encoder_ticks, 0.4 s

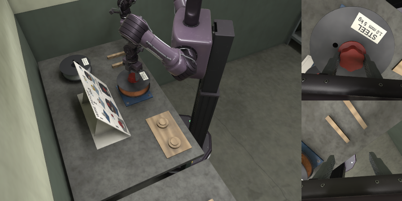R joints -32 137 36 118 -65 31 154, 431 -249 222, 0 0 -100, -4 -100 0, 75. L joints 137 10 -131 127 -40 22 -104, 347 47 142, 0 0 -100, -84 54 0, 51. Torso joints 745. Base. Camera 127 1063 1173, 7 -63 -77, -99 -12 1
1685,3603,2460,3388,1307,2396,3800,75,3611,2163,560,3489,1592,2295,869,51,745,0,0,2048

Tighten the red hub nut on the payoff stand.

1685,3603,2460,3388,1307,2396,3800,75,3645,2133,529,3491,1646,2308,569,41,745,0,0,2048
